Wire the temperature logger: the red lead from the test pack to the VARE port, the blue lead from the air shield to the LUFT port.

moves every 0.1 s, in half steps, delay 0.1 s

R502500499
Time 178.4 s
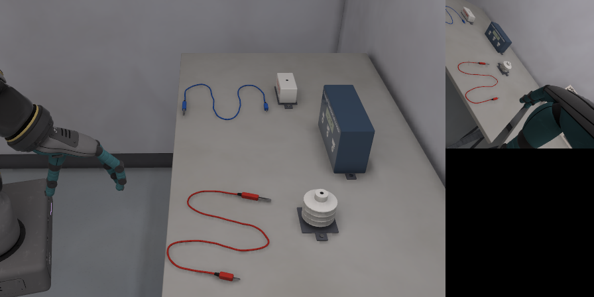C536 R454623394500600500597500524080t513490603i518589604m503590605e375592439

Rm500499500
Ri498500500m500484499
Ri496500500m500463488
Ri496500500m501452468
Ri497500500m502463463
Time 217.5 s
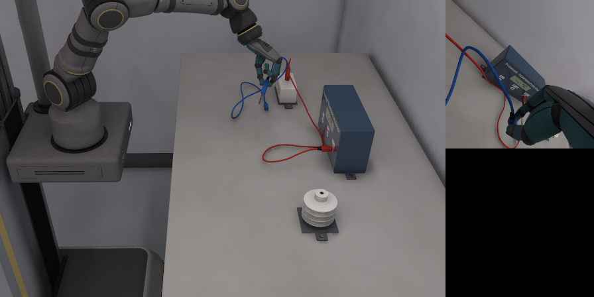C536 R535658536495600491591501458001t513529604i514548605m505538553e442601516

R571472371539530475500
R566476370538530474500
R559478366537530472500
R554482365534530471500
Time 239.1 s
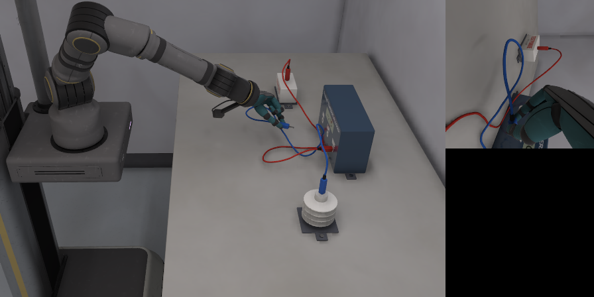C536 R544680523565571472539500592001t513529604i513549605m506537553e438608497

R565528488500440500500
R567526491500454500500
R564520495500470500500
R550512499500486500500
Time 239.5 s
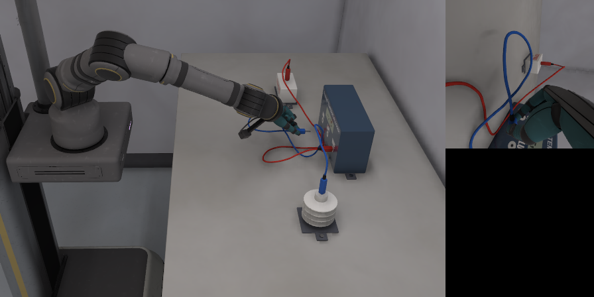C536 R555684521570571497504500600001t513529604i513549605m506537553e450621492

R531506501
hold
Rt501509497i502491497
Rt501505498i501495498
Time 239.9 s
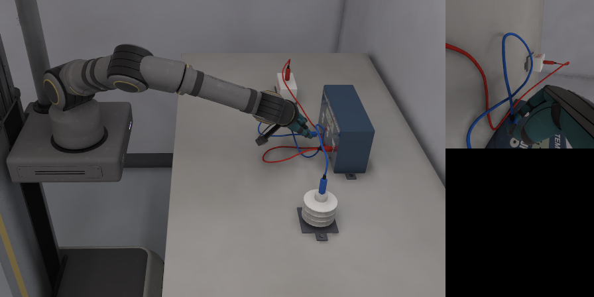C536 R561686521570571502497500600001t513529604i513549605m506537553e457627494

Rm499500501
hold
hold
hold
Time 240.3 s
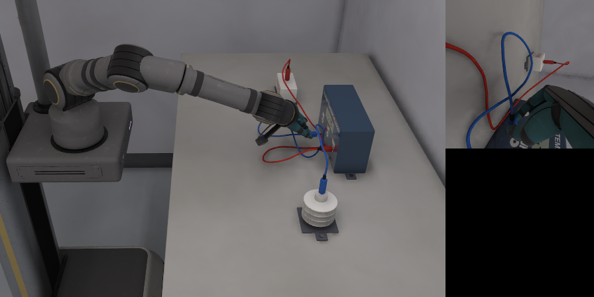C536 R561686521571571501498500600002t513529604i514549605m505537553e456627494

R500498500
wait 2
R511496498500498504500
R518496499501496509500
R522496499499496510500
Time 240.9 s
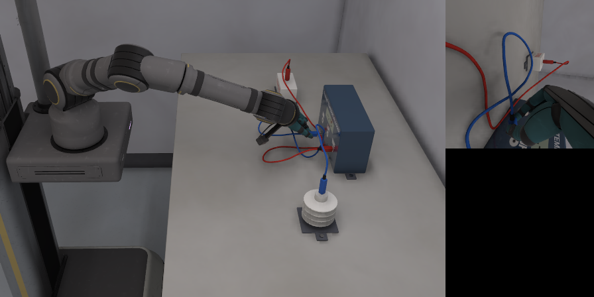C536 R562686521570572502497500600002t513529604i514549605m505537554e457627494

R519498501
R517500502
R516500500
R512500500
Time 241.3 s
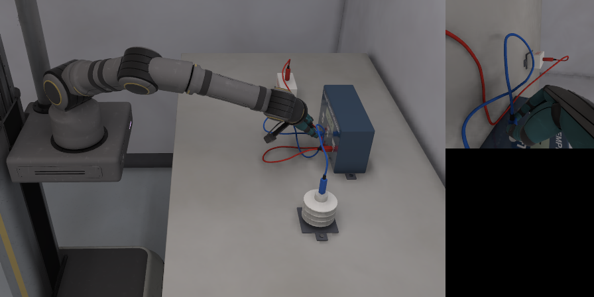C536 R565685522567574503496500600002t513529604i514549605m505537554e461630498

hold
Rt500507498i501493498
Rt499508498i501491498
Rt499510497i501490497m500500499
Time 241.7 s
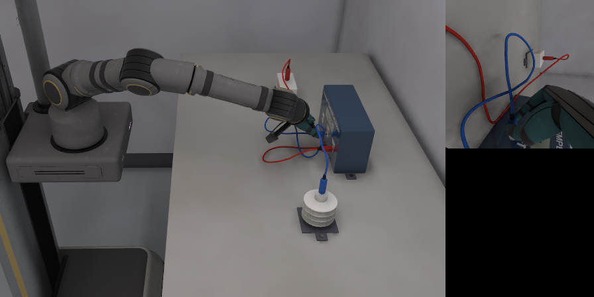C536 R566685522567574503496500600001t514529604i514549605m505537554e462631498

Rt500511497i502489496
R504500500t501519492i504481491m501500500
R509500499t503528486i506472484
R511502498t503529485
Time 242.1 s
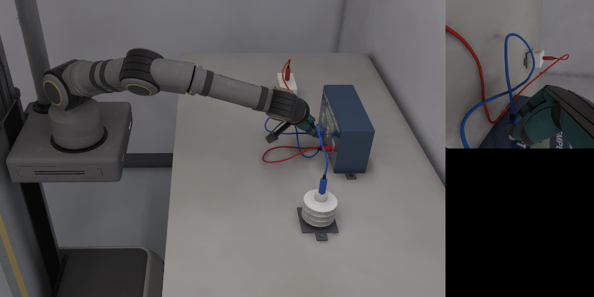C536 R566685522567574503496500600001t514529604i513548605m506537553e462631499

R512502497
R512502497i506472484m499500499
R512500497
R512500497
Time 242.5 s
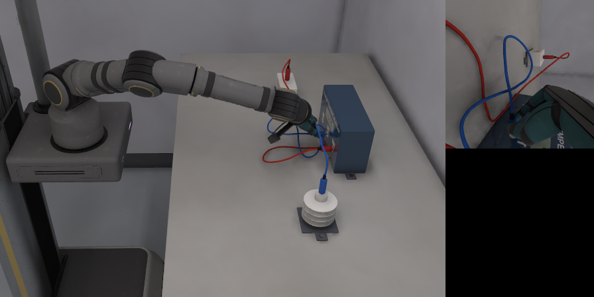C536 R567686522567574503496500600000t514530604i514548605m505537553e463633499

R514502496
R514502496
R516502495
R516502495
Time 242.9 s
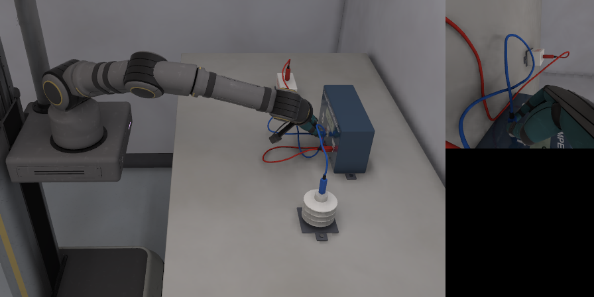C536 R568685521567574503495500600000t515530604i514548605m505537552e464634500

hold
R511502496
hold
hold
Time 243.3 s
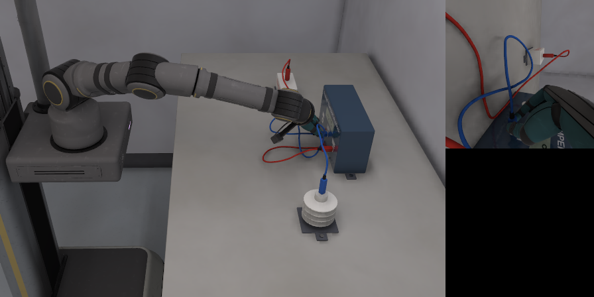C536 R569686521567574503495500600000t515531603i514548605m505537552e465635501

Rt501527486
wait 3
R501500497500500500500
R493498500
R493498500
hold
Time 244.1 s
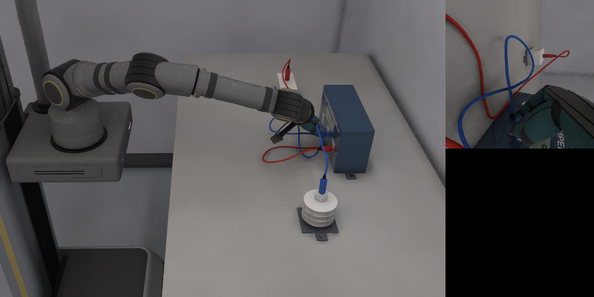C536 R568686521567575503495500600000t514530603i514548605m505537552e464635500

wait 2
Rt502521491i505477489
R499498498t500507498i501492497
Rt500499500i500501500
R500498500t500499500i500501500
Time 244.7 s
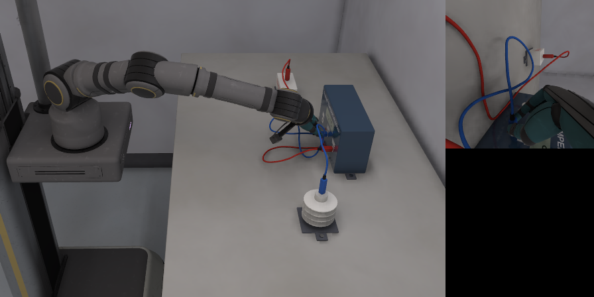C536 R568686521567574503495500600001t512530604i513549605m505537552e464634500

Rt500498500i500501500
Rt500498500i500501500
Rt500495500i500505500m500500502
Rt500492500i499508499
Ri500507500m500500505
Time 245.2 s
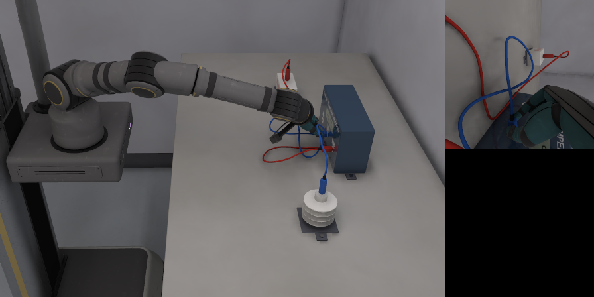C536 R568685521567574503495500600007t512525604i513553605m505537553e464634500

Ri500504500m500498505
Rm500499506
R492490498
R480478498m500501503
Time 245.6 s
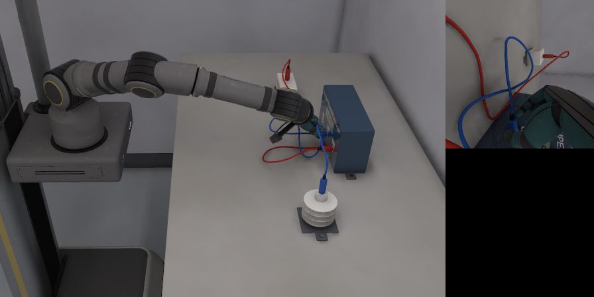C536 R568685521567574503495500600015t512520604i513559605m505536559e464633500

R464456498m500500502
R451436499m500500502
R441412497
R436392498
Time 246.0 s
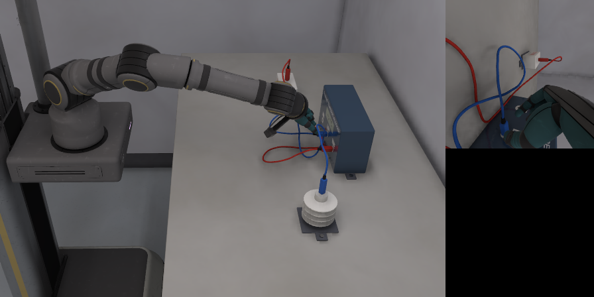C536 R563680521567574503495500600015t512520604i513559605m505536562e459627498

R445384497
R461386500
R477402500
R488420500
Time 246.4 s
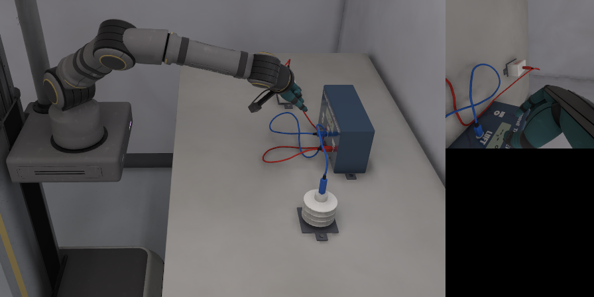C536 R554661521567574503496500600015t512520604i513559605m505536562e449614498

R496446500
hold
hold
hold
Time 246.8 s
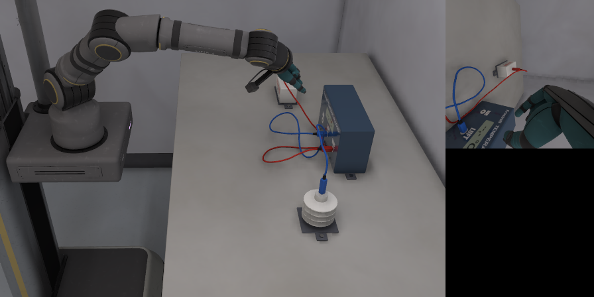C536 R552650521567574503495500600015t512520604i513559605m505536562e447611500

hold
hold
hold
hold
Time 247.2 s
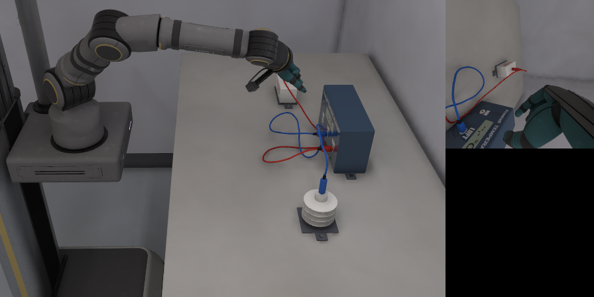C536 R553650521567574503495500600015t512520604i513559605m505536562e447611500

hold
hold
hold
hold
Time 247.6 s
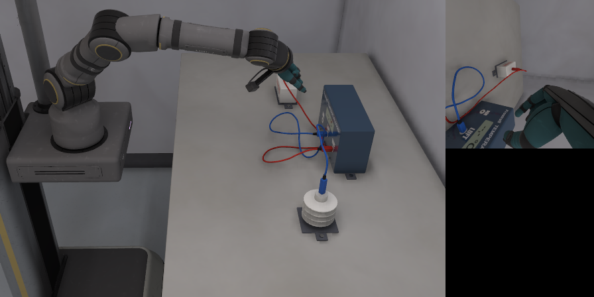C536 R553651521567574503495500600015t512520604i513559605m505536562e447611500

done
